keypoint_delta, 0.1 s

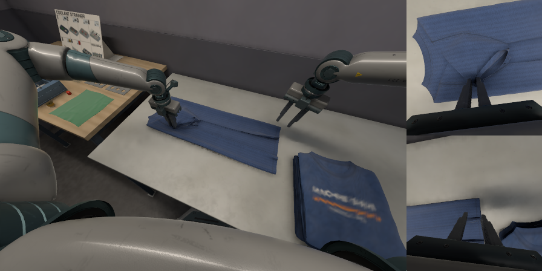R 368 459 412, -3 100 9, 79 8 -61, 40. L -158 536 460, 4 99 10, 92 0 -39, 14. Base. Camera 566, 0 81 59, 100 0 0

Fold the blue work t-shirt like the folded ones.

R502502511499502488505498497 L495496488501500500501500500 B500500500
